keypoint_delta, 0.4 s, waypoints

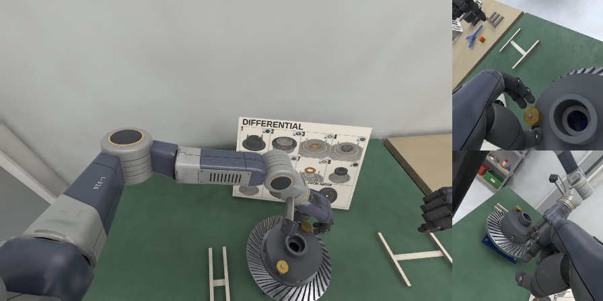R 466 477 187, -33 94 -3, -94 -33 -12, 5, tips 15 32 124, 16 61 125, 7 43 74, -10 41 66, -21 39 60. L 216 552 224, 1 100 0, -99 1 15, 38, tips 15 -20 124, 24 -73 126, 6 -73 125, -10 -41 64, -21 -39 59. Base. Camera 704, 0 74 67, 100 0 0

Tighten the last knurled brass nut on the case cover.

R499500498505501504497498503t500500500i499500500m500500500r500500500l499500499 L500500501504500499495500501t500496500i500504500m500504500r500500501l501500500
